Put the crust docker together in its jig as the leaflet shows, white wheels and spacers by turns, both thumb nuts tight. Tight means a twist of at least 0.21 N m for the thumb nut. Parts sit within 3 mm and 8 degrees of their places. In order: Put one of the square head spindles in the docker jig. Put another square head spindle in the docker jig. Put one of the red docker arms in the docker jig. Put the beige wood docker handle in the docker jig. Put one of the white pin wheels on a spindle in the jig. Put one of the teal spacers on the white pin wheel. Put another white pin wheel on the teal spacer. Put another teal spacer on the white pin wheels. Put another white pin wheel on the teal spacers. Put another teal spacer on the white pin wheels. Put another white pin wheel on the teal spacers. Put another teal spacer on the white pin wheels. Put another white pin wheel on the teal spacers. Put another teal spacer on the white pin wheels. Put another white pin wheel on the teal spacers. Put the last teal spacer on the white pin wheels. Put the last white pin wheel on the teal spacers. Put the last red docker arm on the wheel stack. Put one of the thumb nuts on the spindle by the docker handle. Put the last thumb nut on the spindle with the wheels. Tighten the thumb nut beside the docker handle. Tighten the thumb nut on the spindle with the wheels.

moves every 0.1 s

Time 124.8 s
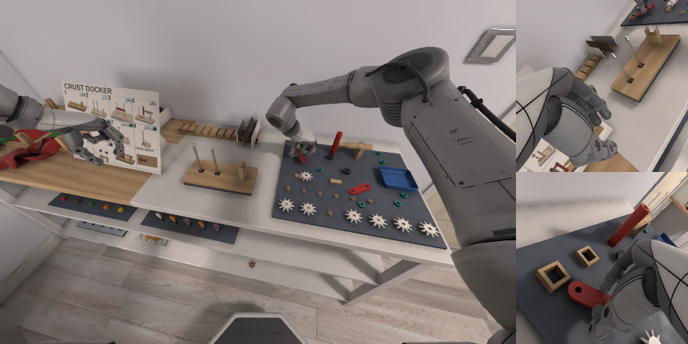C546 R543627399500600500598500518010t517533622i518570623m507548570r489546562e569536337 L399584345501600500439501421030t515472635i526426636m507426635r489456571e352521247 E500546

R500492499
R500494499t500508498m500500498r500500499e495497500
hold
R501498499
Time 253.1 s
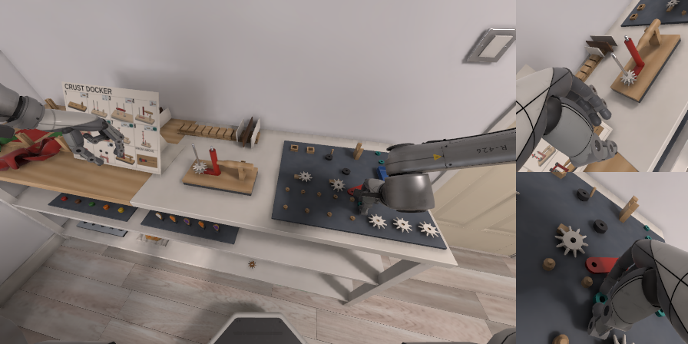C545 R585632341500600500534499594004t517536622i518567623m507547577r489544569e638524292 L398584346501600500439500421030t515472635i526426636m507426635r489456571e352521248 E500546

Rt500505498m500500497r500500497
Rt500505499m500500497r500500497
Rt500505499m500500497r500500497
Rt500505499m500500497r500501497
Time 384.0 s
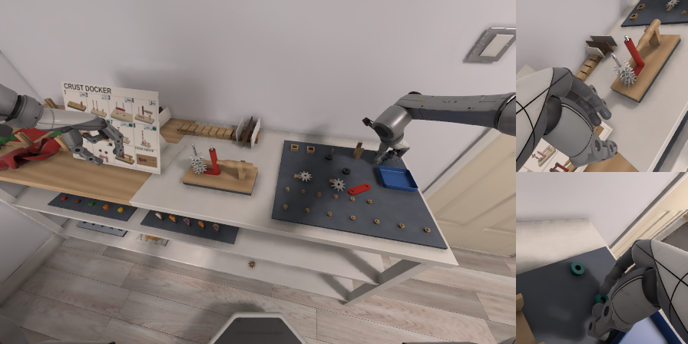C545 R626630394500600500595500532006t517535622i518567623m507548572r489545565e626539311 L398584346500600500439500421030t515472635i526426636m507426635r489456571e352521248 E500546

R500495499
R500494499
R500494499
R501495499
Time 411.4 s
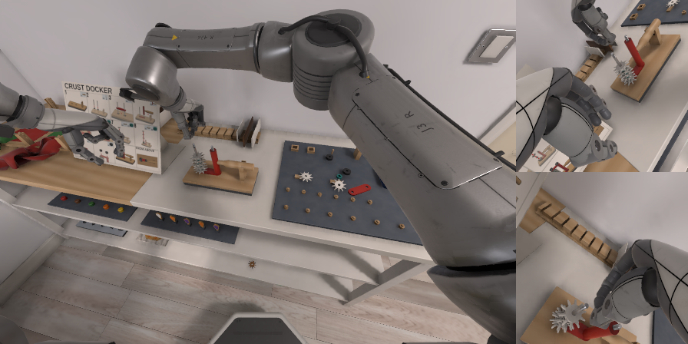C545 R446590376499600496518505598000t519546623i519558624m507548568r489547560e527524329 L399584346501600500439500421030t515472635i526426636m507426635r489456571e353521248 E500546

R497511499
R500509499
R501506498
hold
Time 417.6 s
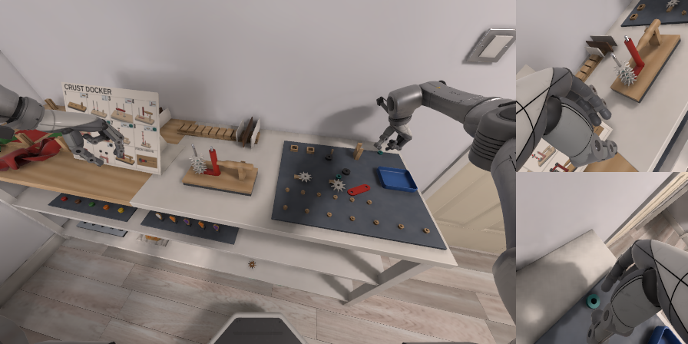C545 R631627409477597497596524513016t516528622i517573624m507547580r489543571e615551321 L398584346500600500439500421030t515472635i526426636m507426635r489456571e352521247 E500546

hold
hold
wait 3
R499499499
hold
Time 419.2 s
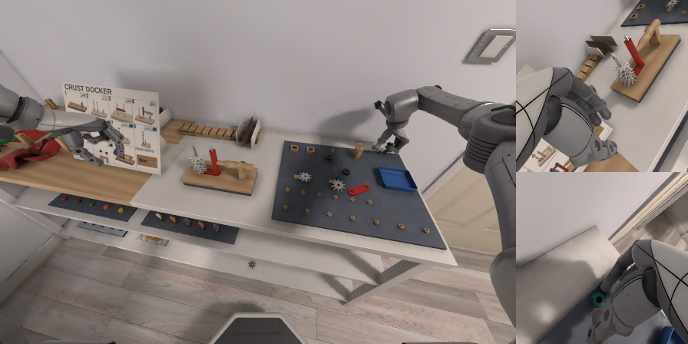C545 R631631409477597497596523513016t516528622i517573624m507547580r489543571e614553321 L398584346500600500439500421030t515472635i526426636m507426635r489456571e352521248 E500546

R500503499
hold
R500501498
Ri500501500
hold
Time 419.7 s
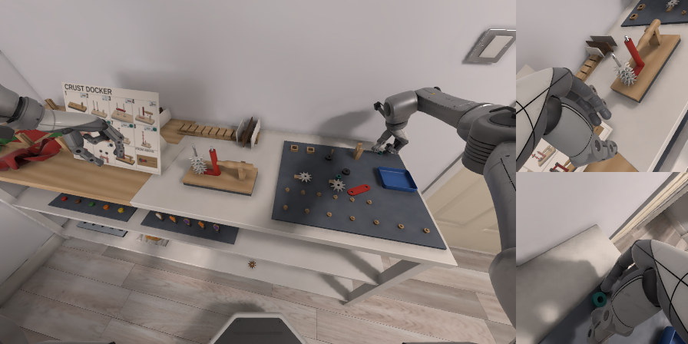C545 R631632409477597497596523513016t516528622i518572623m507547580r489543571e614554322 L398584346501600500439500421030t515472635i526426636m507426635r489456571e352521248 E500546

hold
Rt500503500i500497501
Rt501505500i500496501
hold
Rt501505500i501496500
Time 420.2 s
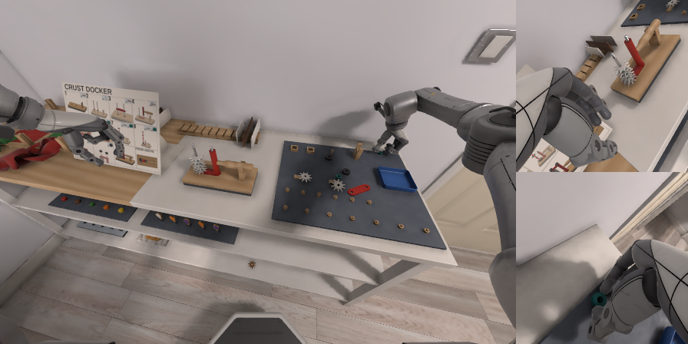C545 R631632409477597497596523513009t517532622i518568623m507547580r489543571e614554322 L398584346500600500439500421030t515472635i526426636m507426635r489456571e352521248 E500546

Rt501505500i501495500
hold
Rt501505500i500496500
Rt500501500i500499500
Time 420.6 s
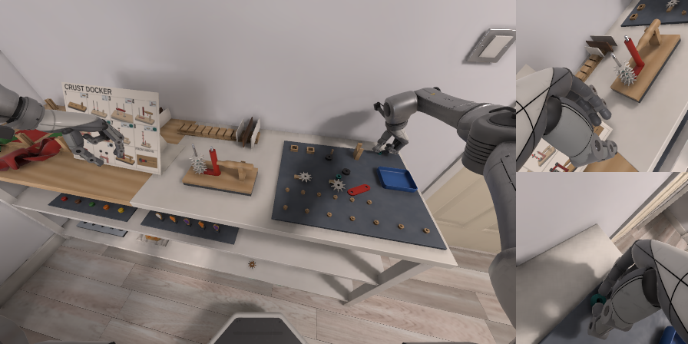C545 R631632409477597497596523513004t517536622i519565624m507547580r489543571e614554321 L398584346500600500439500421030t515472635i526426636m507426635r489456571e352521248 E500546

Rt500504498i500497498m500500498r500501498
Rt501505498i501495497m500500496r500500497
Rr500500497
Rt501507498i501494498m500500497r500500497
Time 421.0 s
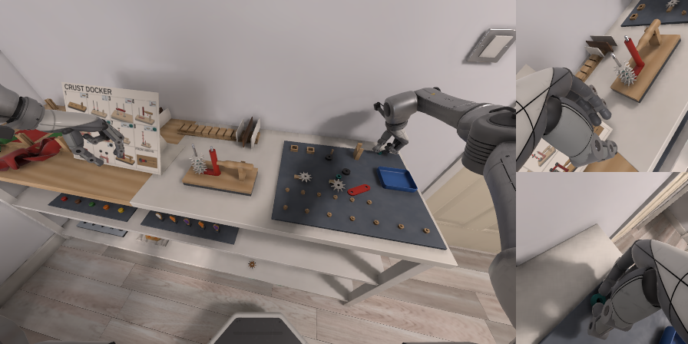C545 R631632409477597497596523513004t517536622i519565623m507547577r489543569e614554321 L398584346500600500439500421030t515472635i526426636m507426635r489456571e352521248 E500546

Rt501507498m500500497r500500497
Rt501507498m500500497r500500497
Rt501506498m500500497r500501497
Rm500500497r500501497
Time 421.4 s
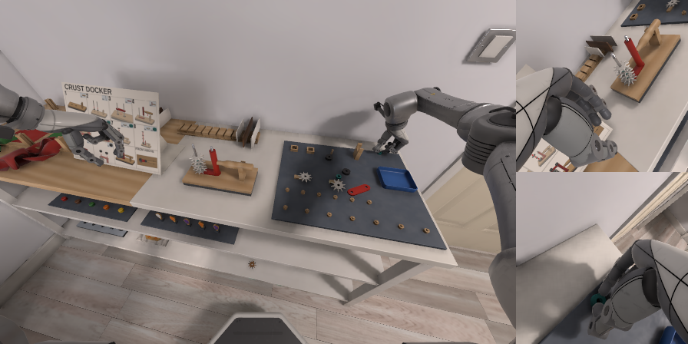C545 R631632409477597497596523513004t517536622i519565623m507547573r489544564e614554321 L398584346500600500439500421030t515472635i526426636m507426635r489456571e352521248 E500546

hold
Rm500500497r500501497
hold
hold
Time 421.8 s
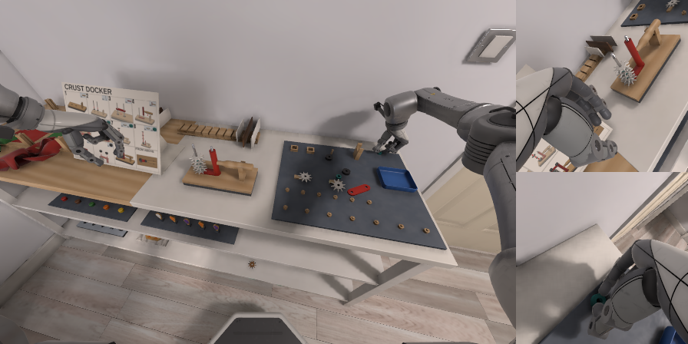C545 R631632409477597497596523513004t517536622i519564623m507547570r489545561e614554321 L398584346500600500439500421030t515472635i526426636m507426635r489456571e352521248 E500546

Rm500501498r500502499
R501498499
hold
R500497499
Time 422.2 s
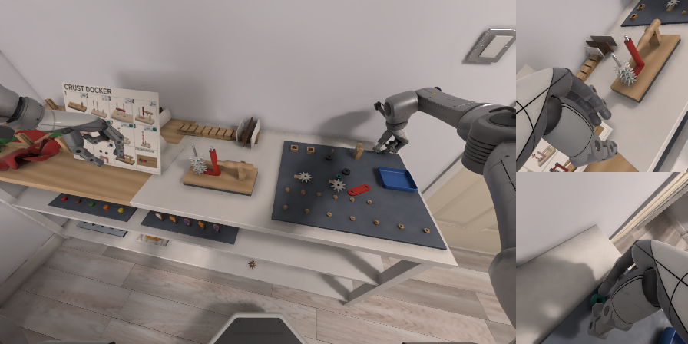C545 R631631409477597497596523513004t517536622i519564623m507548568r489547560e614554322 L398584346500600500439500421030t515472635i526426636m507426635r489456571e352521248 E500546

hold
R500497498
hold
hold
R500498499
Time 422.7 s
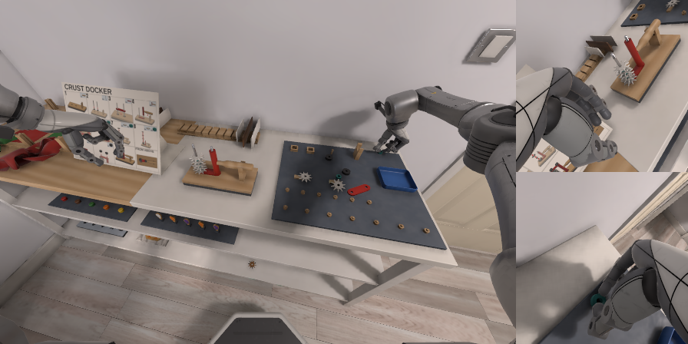C545 R631631409477597497596523513004t517536622i519564623m507548568r489547560e614553321 L398584346500600500439500421030t515472635i526426636m507426635r489456571e352521248 E500546

R500497499
hold
R500497498
R500497498
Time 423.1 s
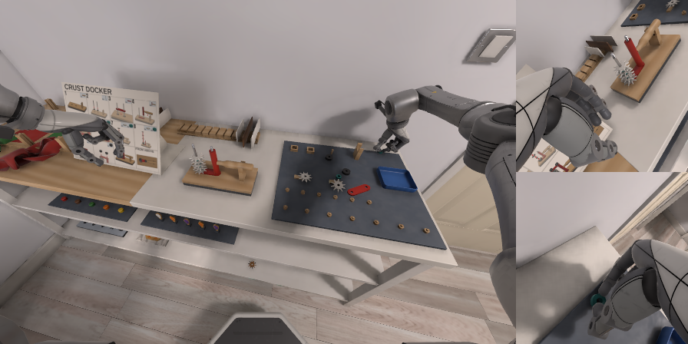C545 R631630409477597497596523513004t517536622i519564623m507548568r489547560e615553321 L398584346500600500439500421030t515472635i526426636m507426635r489456571e352521248 E500546

R500497499
R500498499
hold
hold
R500496497
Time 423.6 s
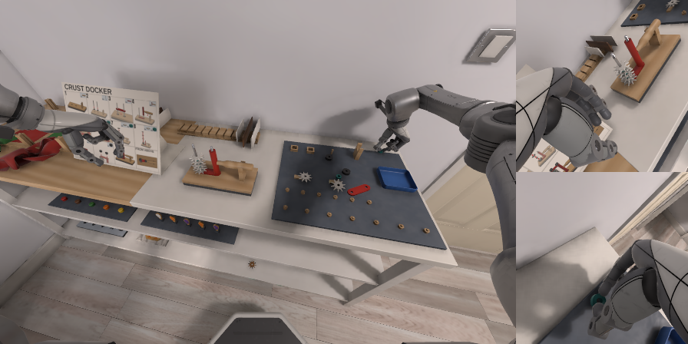C545 R631629409477597497596523513004t517536622i519564623m507548568r489547560e615553321 L398584346500600500439500421030t515472635i526426636m507426635r489456571e352521248 E500546

R500493496
R499488495
R499485494
R499479492
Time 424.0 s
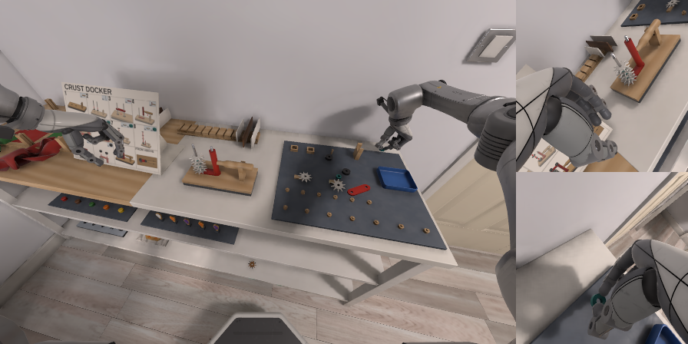C546 R631625408477597497596523513004t517536622i519564623m507548568r489547560e617549319 L398584346501600500439500421030t515472635i526426636m507426635r489456571e352521247 E500546

R498474491
R497470489
R493467488
R485465486
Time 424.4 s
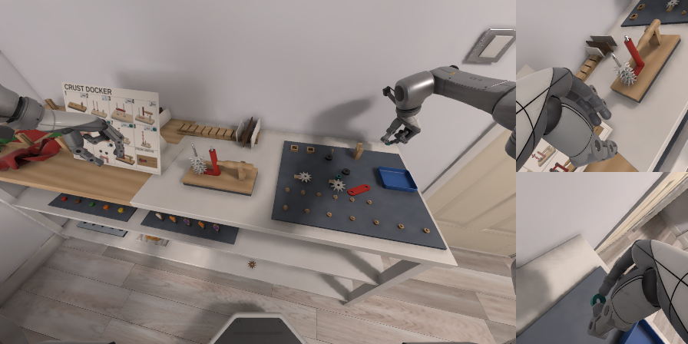C545 R630614404477597498596523513004t517536622i519564623m507548568r489547560e622541315 L398584346501600500439500421030t515472635i526426636m507426635r489456571e352521248 E500546

R477466486499499500500e503475493
R469473488499495500500
R462481491499490501500
R456489493499488501500
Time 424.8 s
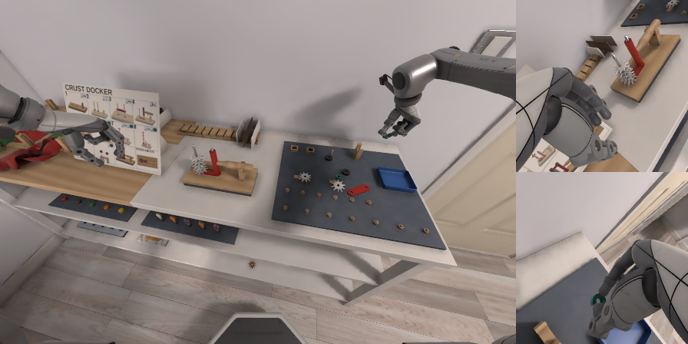C545 R618603399478597496595523520004t517536622i519564623m507548568r489547560e624532311 L398585346501600500439500421030t515472635i526426636m507426635r489456571e352521248 E500546

R452493493499489501500
R450494494499490501500
R451494494500491501500
R451495494500491501500
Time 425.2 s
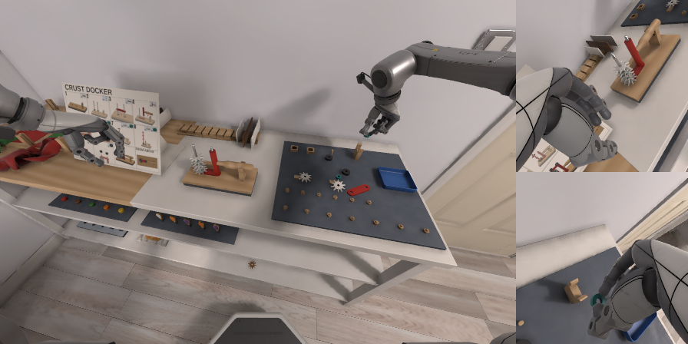C545 R597601396478597493591523534004t517536622i519564623m507548568r489547560e622530313 L398585346500600500439500421030t515472635i526426636m507426635r489456571e352521248 E500546

R451495493500491500500t500507497m500501500
R451496493499490500500
R451495493499490501500
R451494494500491501500t500507498i501495498e480495513
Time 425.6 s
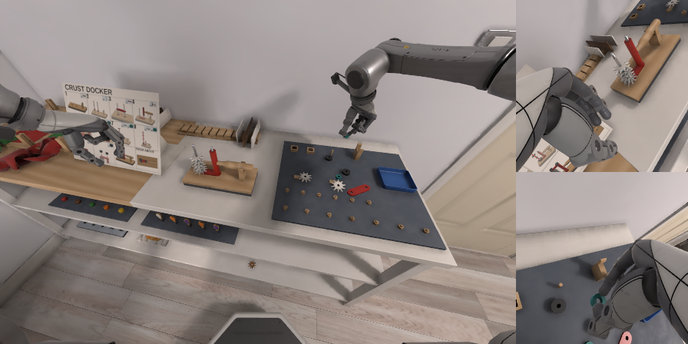C545 R577599393479597489586523546005t517536622i519565623m507549568r489547560e616528317 L398585346500600500439500421030t515472635i526426636m507426635r489456571e352521248 E500546

R452494494500491501500
R452494493500491501500
R452494493500491501500
R452495494500490501500
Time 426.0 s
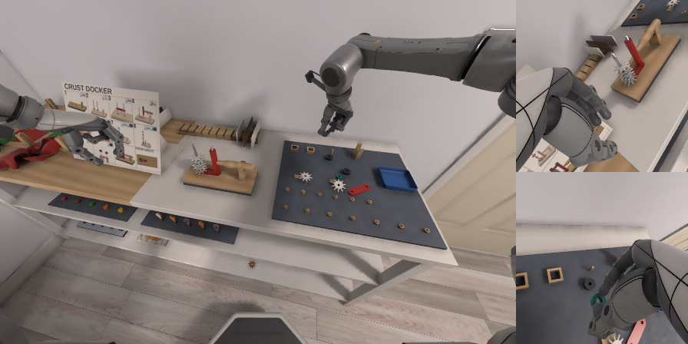C545 R556596391480597487579524557005t517536623i519565623m507549568r489547560e607525322 L398584346501600500439500421030t515472635i526426636m507426635r489456571e352521248 E500546

R452495494500490500500
R451495493500491500500
R451495492500491501500
R452495493500491501500
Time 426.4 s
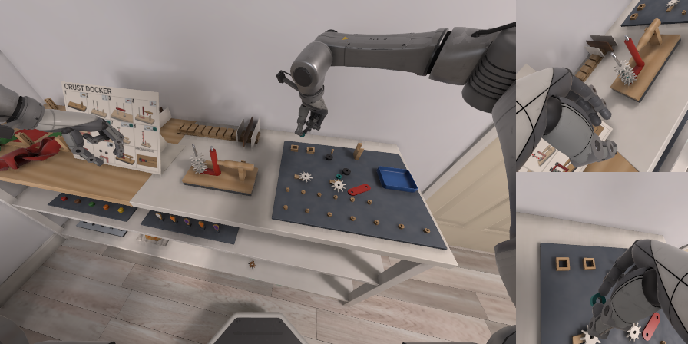C545 R535594388482597484570524567005t517536623i519565623m507549568r489547560e596524328 L398584346501600500439500421030t515472635i526426636m507426635r489456571e352521248 E500546

R452495493500491501500
R452495493500491501500
R452495493500491501500e464497510
R451495494501490501500
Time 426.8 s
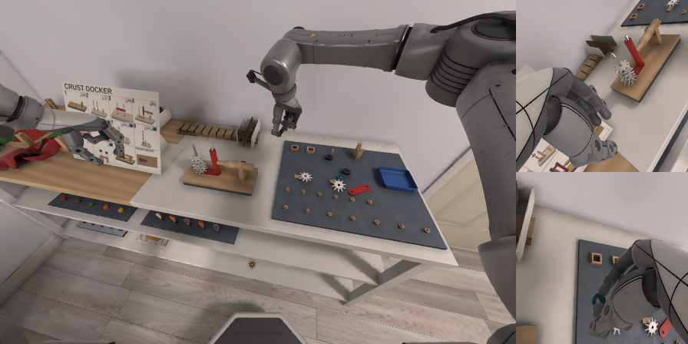C545 R515593385484597481561524576005t517536623i519565623m507549568r489547560e583523332 L399584346500600500439500421030t515472635i526426636m507426635r489456571e352521248 E500546

R452494494501490501500
R452494493500491501500
R452495493500491501500
R452495493501491500500
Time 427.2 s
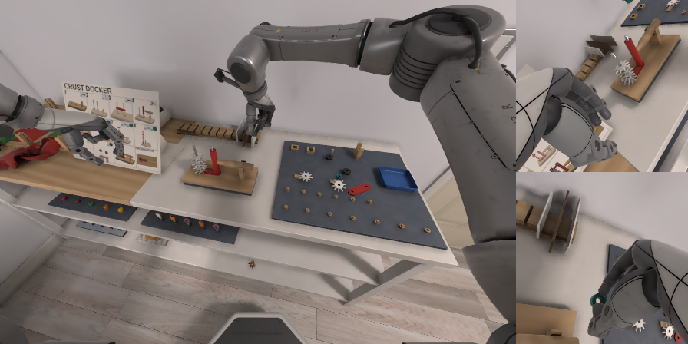C545 R494591383486597479550525583005t517536623i519565623m507549568r489547560e567523334 L399584346500600500439500421030t515472635i526426636m507426635r489456571e352521248 E500546

R452495493501491500500
R451495493501491501500
R452495493500491501500
R453494493500491501500
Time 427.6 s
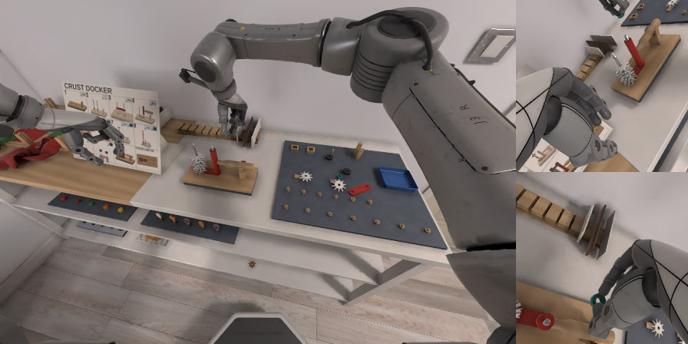C545 R474589380490597478538525589004t517536623i519565623m507549568r489547560e550523335 L399584346500600500439500421030t515472635i526426636m507426635r489456571e353521248 E500546

R455495493501491501500
R459496494501492501500
R463496495501493501500
R469496495501493501500
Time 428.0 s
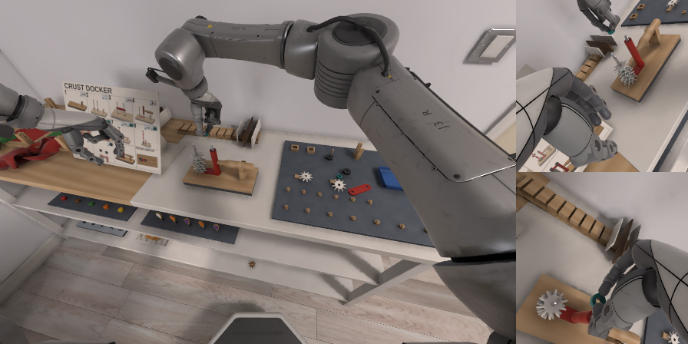C545 R456587377492597477527525593004t517536623i519565623m507549568r489547560e535525332 L399584346500600500439500421030t515472635i526426636m507426635r489456571e353521248 E500546

R474498496501493501500
R480502496
R486507497501498501500
R492510498
